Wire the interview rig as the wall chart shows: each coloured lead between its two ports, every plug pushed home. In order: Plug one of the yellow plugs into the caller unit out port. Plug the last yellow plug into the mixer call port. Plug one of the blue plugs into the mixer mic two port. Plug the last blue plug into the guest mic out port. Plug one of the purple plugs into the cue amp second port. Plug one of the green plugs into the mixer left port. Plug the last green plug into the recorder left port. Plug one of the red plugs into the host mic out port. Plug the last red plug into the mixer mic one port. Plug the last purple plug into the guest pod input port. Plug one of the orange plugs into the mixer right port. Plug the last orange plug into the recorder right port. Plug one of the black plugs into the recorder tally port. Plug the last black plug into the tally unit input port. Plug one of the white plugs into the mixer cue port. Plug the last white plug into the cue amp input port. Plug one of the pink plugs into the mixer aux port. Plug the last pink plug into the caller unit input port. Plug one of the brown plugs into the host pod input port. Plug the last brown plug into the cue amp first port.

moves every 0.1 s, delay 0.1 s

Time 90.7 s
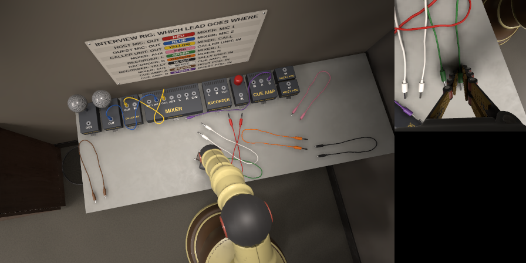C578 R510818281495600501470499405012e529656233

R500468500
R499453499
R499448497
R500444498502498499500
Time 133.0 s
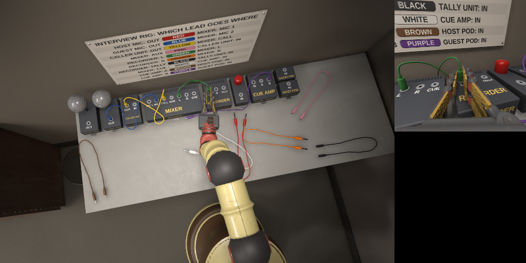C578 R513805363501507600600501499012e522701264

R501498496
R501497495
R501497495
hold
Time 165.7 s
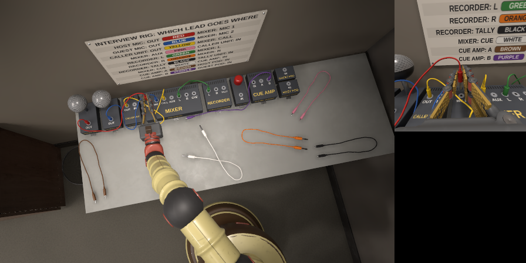C578 R444790347481508598598500519012e493694237

R500507500
R500502499
hold
hold
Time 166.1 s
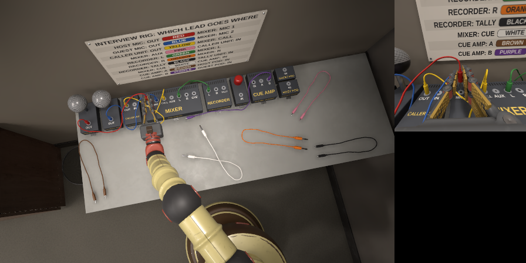C578 R444794348481507598598500519012e492699239

R501499499
R501501499
R501503499
R501504499
R501504499
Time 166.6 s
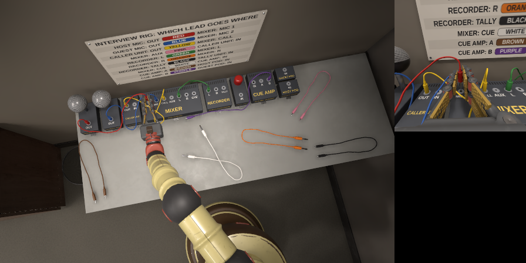C578 R444795348481507598598500519012e492700239

R500503499
R500503499
R500503499500500501500
R500505498
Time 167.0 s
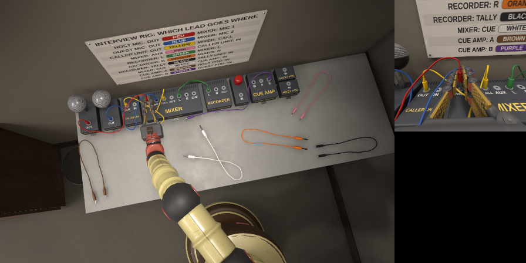C578 R444798349481507598598500519012e491702240

R501504498
R501504498
R501505498
R501506498
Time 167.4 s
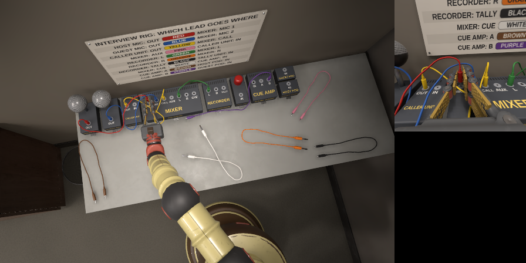C578 R444800349481507598598500519012e491705241

R502506497
R502505497498500500500
R503507496
R503509496
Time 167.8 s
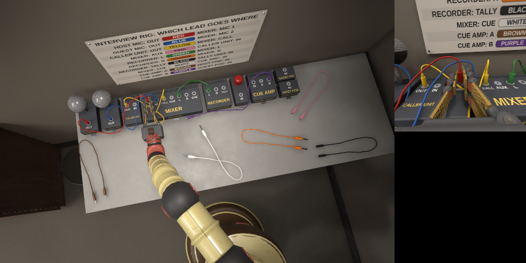C578 R444802349481506598598501519012e490706241

R503511496
R503512496497500499500
R503511496
R503510495
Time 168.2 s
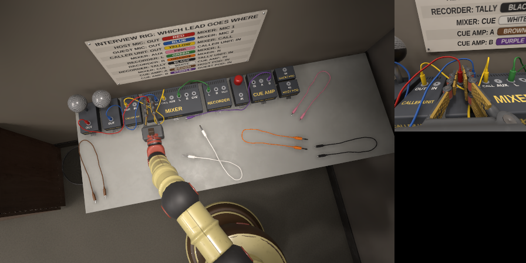C578 R444804349481506598598501519012e490707242

R503508495
hold
hold
R502502496
R502497497
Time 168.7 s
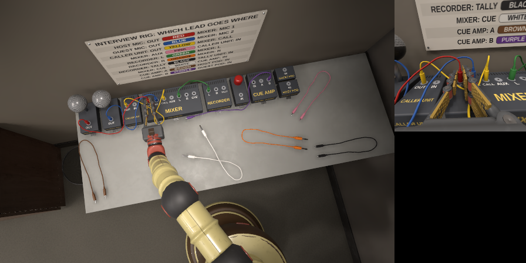C578 R444804349481506598598501519012e490708242

R502496497
hold
hold
R501497498500500500500
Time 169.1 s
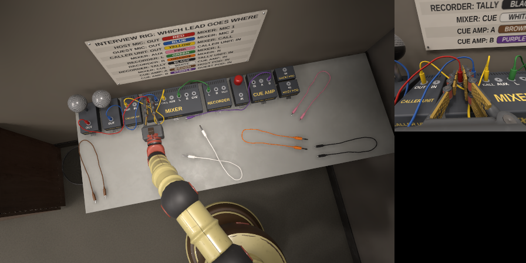C578 R444804349481508598598500519012e490707241

hold
hold
hold
R501497498500500500514
R501497498500500500510
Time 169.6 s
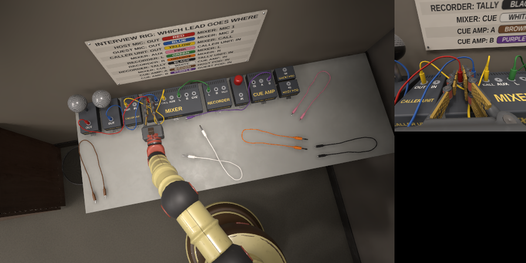C578 R444804349481508598598500519012e490707242

hold
hold
hold
hold
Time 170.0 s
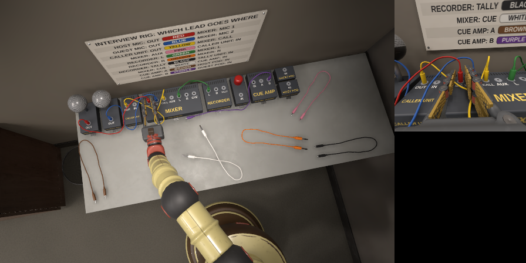C578 R444804348481508598598500519023e490707241

hold
hold
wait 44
R504493485
R506486471499499500490
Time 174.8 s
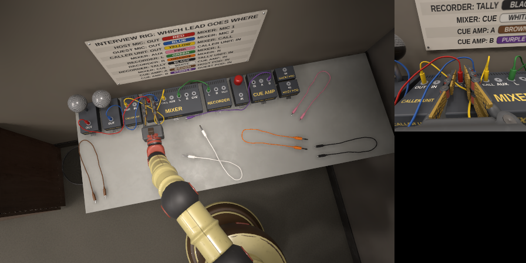C578 R444804348481508598598500519022e490707242

R505478465495497497491
R504473469491495494500
R506472474489492491500
R509473478489490490500
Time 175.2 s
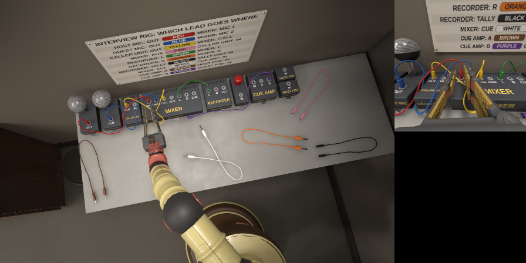C578 R446796334476518595597496525022e494692234

R517475482490489489500
R524478487491489488500
R531484494492490486500
R535490500492490486500
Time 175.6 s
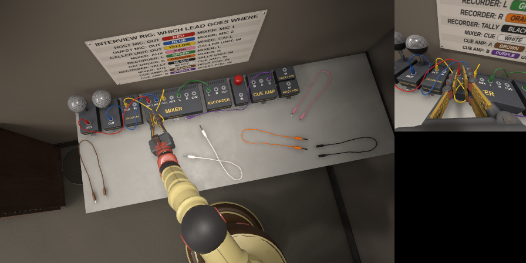C578 R454786328467535587590484541013e507672226

R537494504492490485500
R539496505493491485500
R542497506492493485500
R546497507491495485500
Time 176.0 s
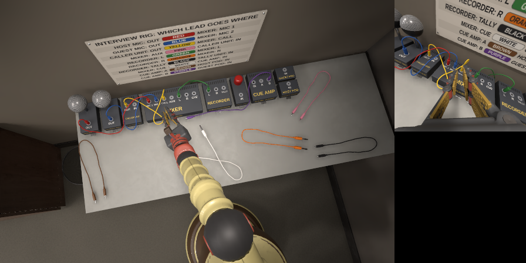C578 R470785330465552578578471555013e520663225

R548497508489499486500
R547497509487501487500
R542496508485502489500
R539497507484503490500
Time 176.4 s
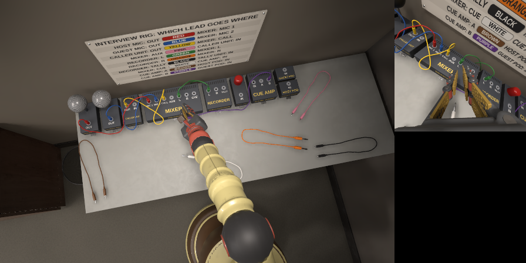C578 R490785334476570567570465562013e530656224

R537497505483502491500
R539497505483502492500
R545497506483502493500
R551498506483502493500
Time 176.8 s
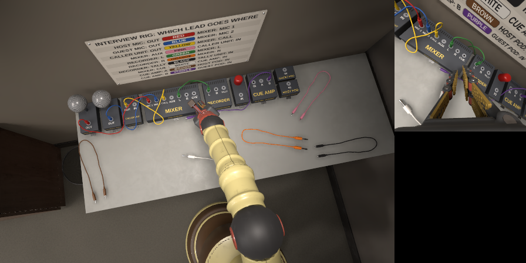C578 R506784337488587548568472568013e534654227

R553498507483501493500
R553497508484501494500
R552497509484502495500
R550497508484501497500
